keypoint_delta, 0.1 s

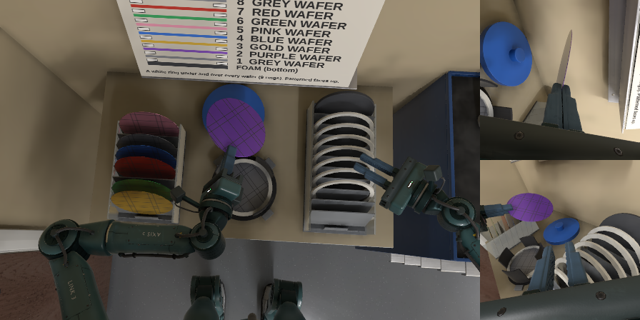R 267 908 153, -78 29 55, 59 9 80, 16. L -23 915 179, 20 35 92, 44 -87 23, 0. Base. Camera 1957, 0 98 17, 100 0 0

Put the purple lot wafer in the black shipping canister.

R554502495498543444480533454 L527503444480523496488524489 B500500500
